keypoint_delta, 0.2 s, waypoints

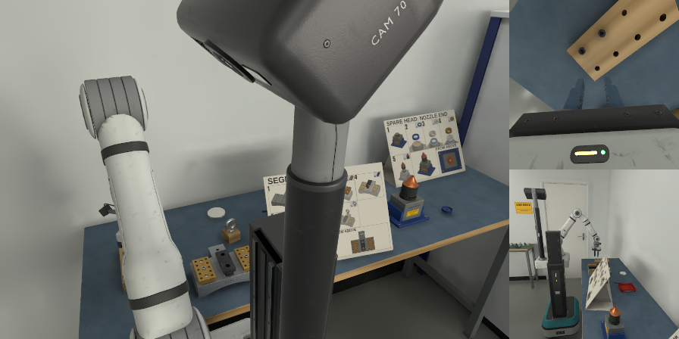R -335 698 769, 0 100 1, 21 -1 98, 31. Base. Camera 806, 0 47 88, 100 0 0

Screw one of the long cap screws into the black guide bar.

R487501498509500498492500500
